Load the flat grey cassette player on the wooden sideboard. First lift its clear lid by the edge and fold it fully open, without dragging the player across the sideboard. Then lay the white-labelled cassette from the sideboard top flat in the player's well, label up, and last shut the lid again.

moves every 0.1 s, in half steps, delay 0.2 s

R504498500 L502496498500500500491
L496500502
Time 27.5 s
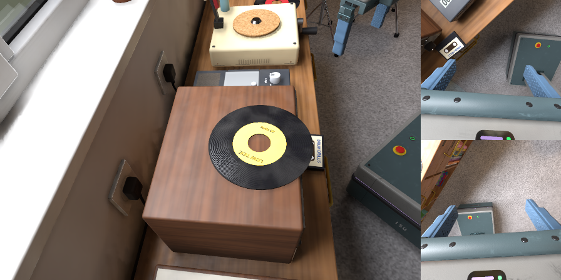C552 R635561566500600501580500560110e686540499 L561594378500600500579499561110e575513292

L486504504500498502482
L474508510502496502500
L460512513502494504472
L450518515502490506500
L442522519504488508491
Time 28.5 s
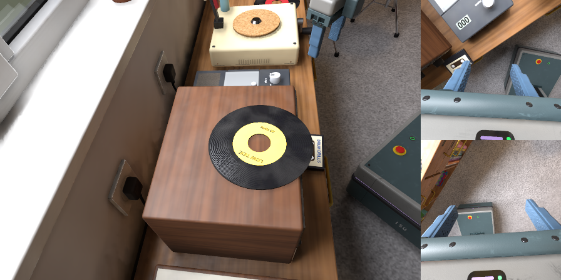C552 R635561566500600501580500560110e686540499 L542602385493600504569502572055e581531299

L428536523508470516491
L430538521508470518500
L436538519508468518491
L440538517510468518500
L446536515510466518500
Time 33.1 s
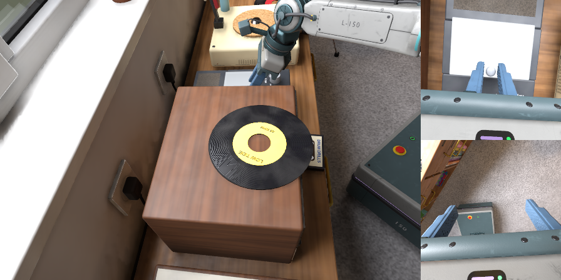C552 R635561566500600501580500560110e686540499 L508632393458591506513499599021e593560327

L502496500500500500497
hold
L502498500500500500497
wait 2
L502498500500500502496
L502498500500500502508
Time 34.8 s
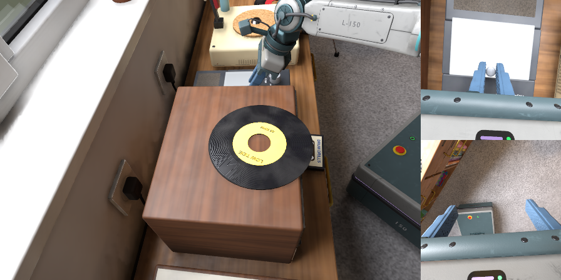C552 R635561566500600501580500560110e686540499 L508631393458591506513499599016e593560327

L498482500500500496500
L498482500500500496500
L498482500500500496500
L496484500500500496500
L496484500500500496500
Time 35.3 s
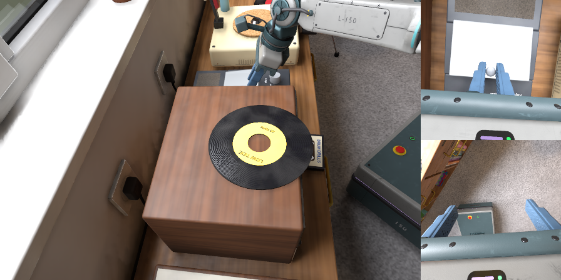C552 R635561566500600501580500560110e686540499 L508628393461592506513500599016e591558327

L496484500500500496500
L496484500
L494484500500500496500
L494484500
L494484500498500496500
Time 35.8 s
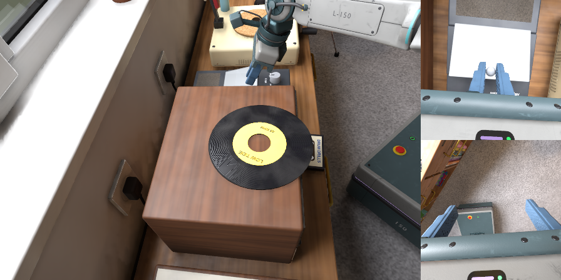C552 R635561566500600501580500560110e686540499 L507626393464593505513499599016e589557326

L494484500498500496500
L494484500
L494486500500500496500
L494486500500500496500
L492486500500500496500
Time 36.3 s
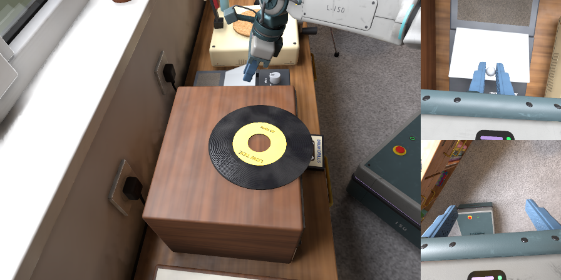C552 R635561566500600501580500560110e686540499 L505623393467594505513500599016e586556327

L492486500
L490486500500500496500
L492488500
L490488500498500496500
L492490500498500496500
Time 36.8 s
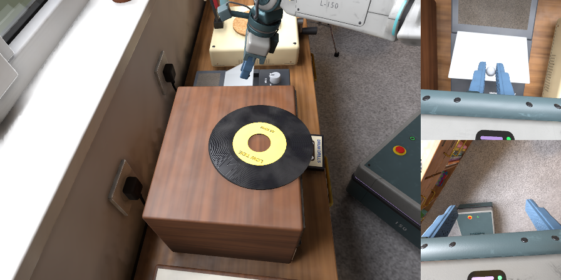C552 R635561566500600501580500560110e686540499 L503621393470595505513499599016e583554328

L492490500
L494492500500500498500
hold
hold
hold
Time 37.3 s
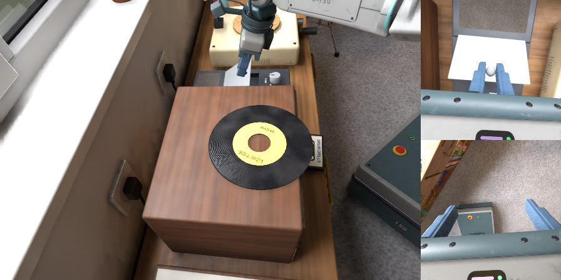C552 R635561566500600501580500560110e686540499 L501619394473596504513500599016e582553330

hold
L498496500500500500500
L494494500500500498500
L492490500
L490490500500500496500
L490488500
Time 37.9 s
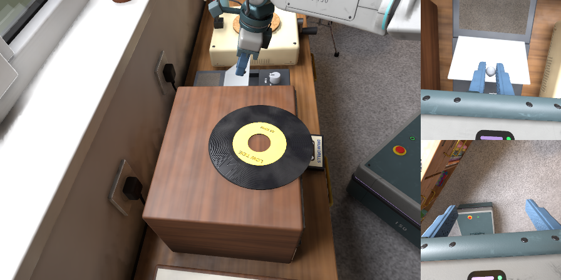C552 R635561566500600501580500560110e686540499 L500619394474596504513499599016e581553330

L490488500498500496500
L490490500498500496500
L490488500
L490488502500500496500
L490490500500500496500
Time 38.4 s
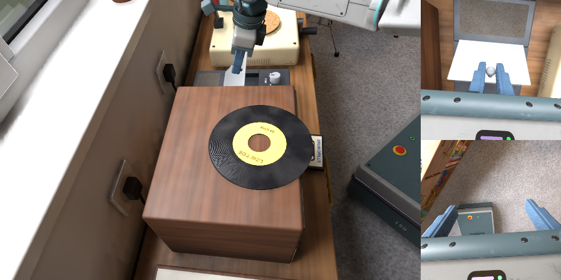C552 R635561566500600501580500560110e686540499 L498617394477597503513500599016e578552332

L490490500500500496500
L490490500500500496500
L488490500
L488490500500500496500
L490492500498500496500
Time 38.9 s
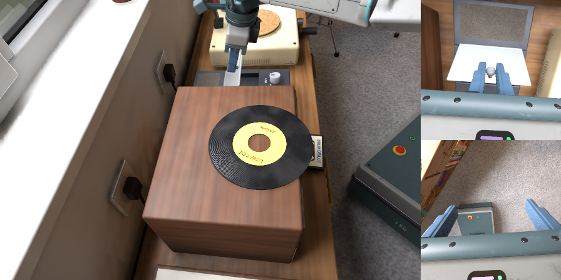C552 R635561566500600501580500560110e686540499 L495616395480598504513499599016e576551335

L490492500498500496500
L490492500498500496500
L488492500
L488494500500500496500
L488494500500500496500
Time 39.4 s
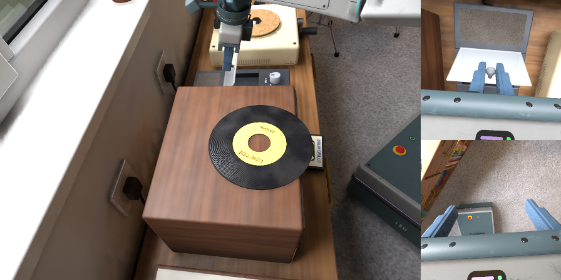C552 R635561566500600501580500560110e686540499 L492615395483598503513500599016e574550338

L490494500500500496500
L488494500
L488494500498500496500
L488496500
L488496500498500496500
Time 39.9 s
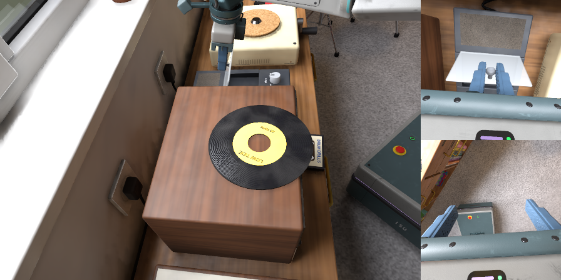C552 R635561566500600501580500560110e686540499 L490614395485599503513499599016e572550341

L490496500500500496500
L490496500500500496500
L488498500500500496500
L488498500
L490498500500500496500
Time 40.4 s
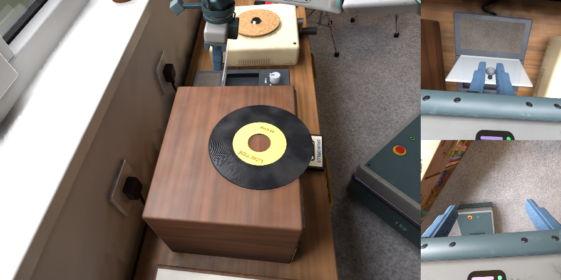C552 R635561566500600501580500560110e686540499 L487614396489599502513499599016e569548345

L492498500
L492498500
L494498500498500498500
hold
hold
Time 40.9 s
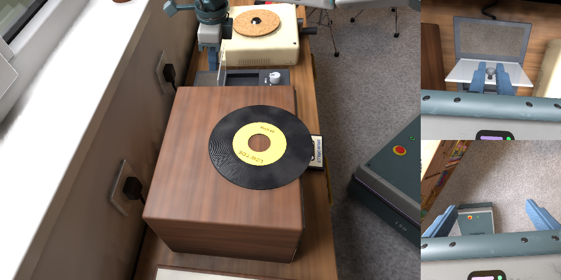C552 R635561566500600501580500560110e686540499 L485615396491600502513499599016e567547349

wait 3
L500496500
hold
L498496500
L498496500500500500500
hold
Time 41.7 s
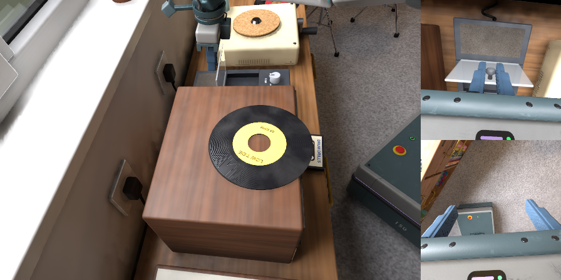C552 R635561566500600501580500560110e686540499 L484615396492600501513500599016e567547350

L500496500500500498500
L500496500
L498496500
hold
hold
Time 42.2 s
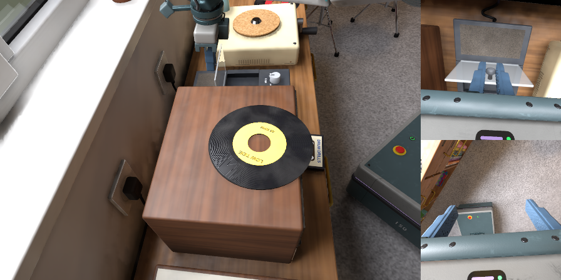C552 R635561566500600501580500560110e686540499 L484615396493600501513500599016e566547352

L500496500
L498496500500500500500
L498498500
L498498500500500498500
hold
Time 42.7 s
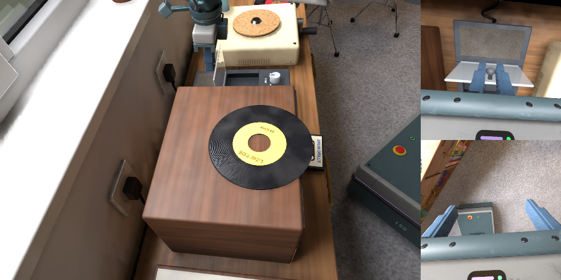C552 R635561566500600501580500560110e686540499 L483615396493600501513500599016e566546353

L504496500500500500500
hold
hold
hold
hold
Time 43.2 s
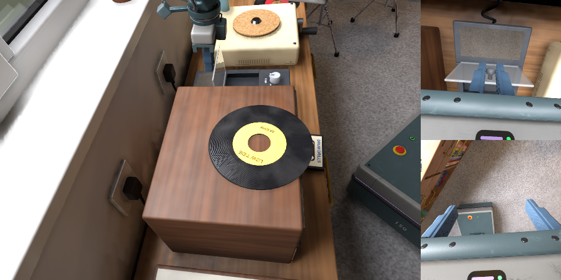C552 R635561566500600501580500560110e686540499 L483615396494600501513500599016e565546353

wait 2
L502496500
L500496500500500498500
hold
L500498500
L498498500
L496498500
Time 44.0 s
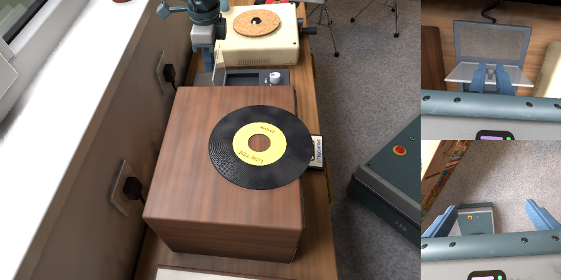C552 R635561566500600501580500560110e686540499 L482615396495600501513500599016e565546354

L502496500
hold
hold
hold
hold
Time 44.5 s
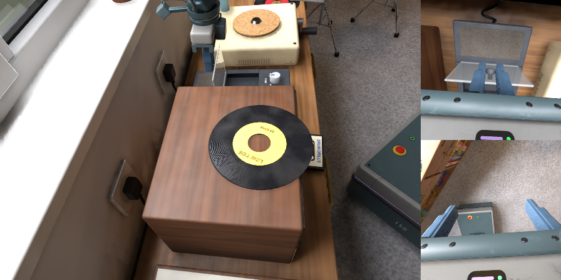C552 R635561566500600501580500560110e686540499 L482615396495600501513500599016e565546354

hold
L502496500500500500516
hold
hold
hold
hold
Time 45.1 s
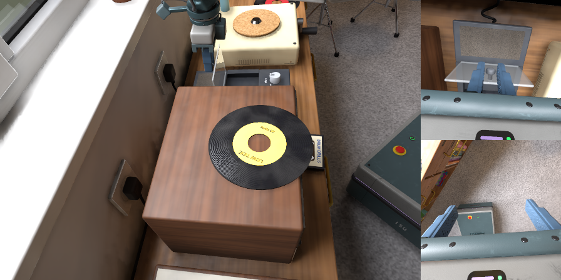C552 R635561566500600501580500560110e686540499 L482615396495600501513500599032e565546354

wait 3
L502488498
L502478500502498500503
L502468498
L504460498500498500507
L512458498
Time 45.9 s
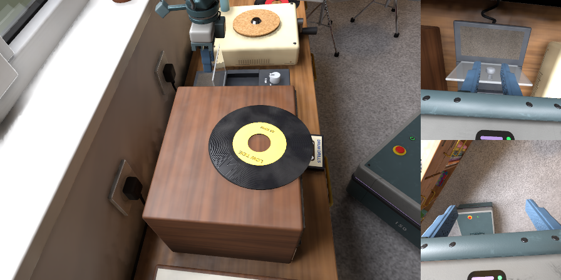C552 R635561566500600501580500560110e686540499 L482612396495600502513499599032e565545353

L522456498500500502509
L536458493
L548462491502500504509
L560476491502500504500
L568488491500502506510
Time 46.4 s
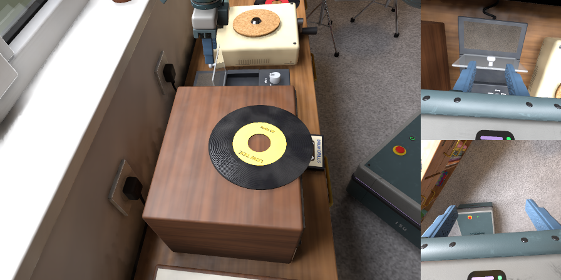C552 R635562566500600500580500560110e686540499 L487605396494600501512499599055e566545345

L574504491
L578518491500502504510
L580530489502502504500
L582536487502502502510
L584536485502502502500
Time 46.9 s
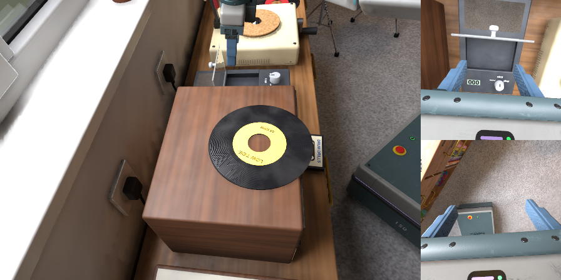C552 R635561566500600500580500560110e686540499 L501607394490599502514500599075e573547331

L584536485500502502509
L584534483500502502500
L584534481500502502506
L584536477
L584536471500502500505
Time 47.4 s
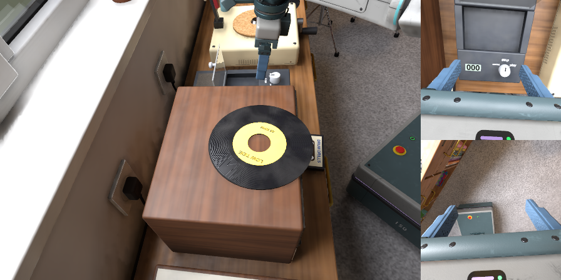C552 R635561566500600501580500560110e686540499 L518615390488599502515500599100e583550320

L581536463502502500500
L577536455502502502503
L571536447
L565534441500502502500
L555532437
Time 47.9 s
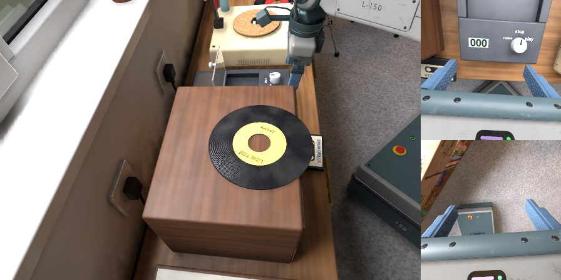C552 R635561566500600500580500560110e686540499 L534623383487599503516499599108e592548309

L547530433500504502500
L535526427
L525522424500504504500
L513520424
L505520426502502504500
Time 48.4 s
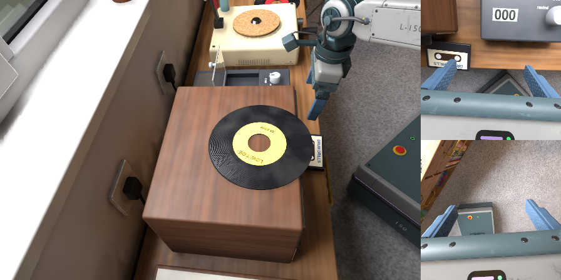C552 R635561566500600500580500560110e686540499 L543630367485599503518499598108e596541297

L499522432502502504500
L497524438
L495526446500502502500
L493526454
L493526460
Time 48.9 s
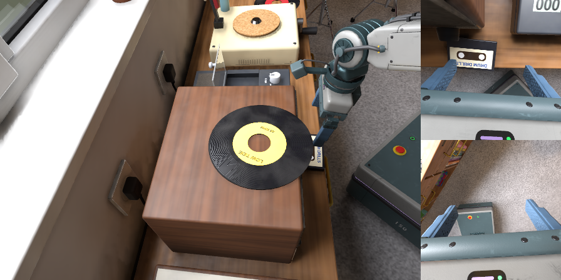C552 R635561566500600501580500560110e686540499 L542635355483599504520499598108e596533290

L495526466
L498522474
L498518480
L498510488
hold
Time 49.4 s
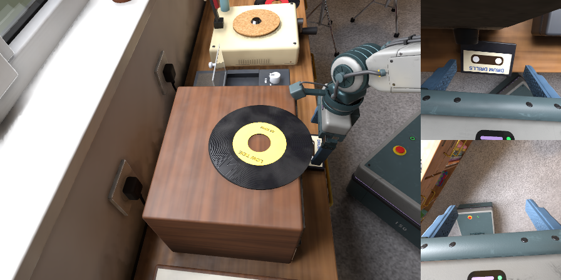C552 R635561566500600501580500560110e686540499 L541640348483599504520499598108e597533289

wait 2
L502498500
L502500500
L502502500
L500506500
L500510500
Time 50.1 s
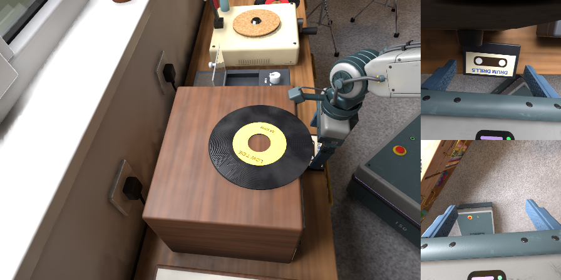C552 R635561566500600501580500560110e686540499 L540641348483599504520499598108e598534290

L498512500
L498512502
L498510502500500502500
L500510500
L500512500
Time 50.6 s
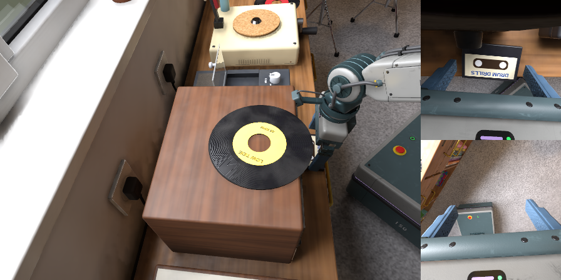C552 R635561566500600501580500560110e686540499 L540644348483598504520499598108e599537292

L498512500
L498512502
L498510500
L500508500
L500504500
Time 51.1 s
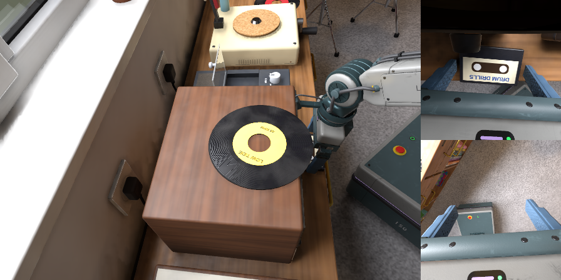C552 R635561566500600501580500560110e686540499 L539647348483598504520499598108e601540294

hold
hold
L502498500500500500495
hold
hold
hold
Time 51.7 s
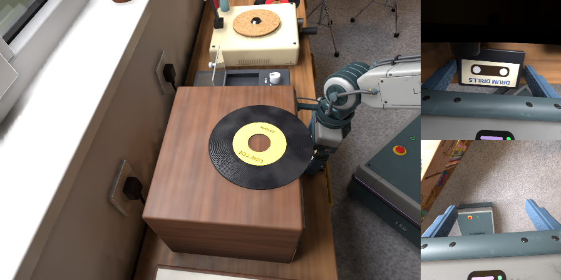C552 R635561566500600501580500560110e686540499 L539648348483598504520499598108e601541294

L502496498500500500495
hold
L502496500500500502495
hold
L502496500500500500495
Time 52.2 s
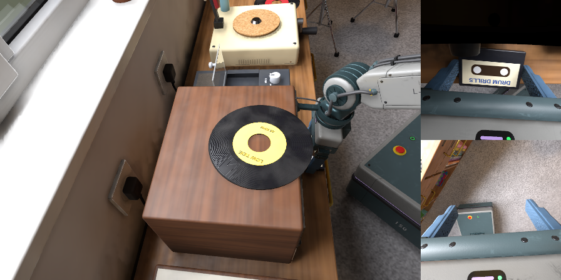C552 R635561566500600501580500560110e686540499 L539648348483598504520499598099e601541294

hold
hold
L502498500
hold
hold
L504496500
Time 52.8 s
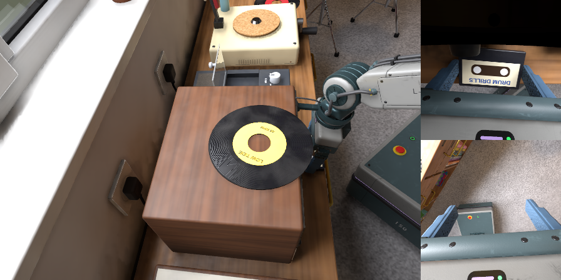C552 R635561566500600501580500560110e686540499 L539648348483598504520499598099e601541294

L508492500
L512488500
L516484500
L518480502
L522476504
L522472508
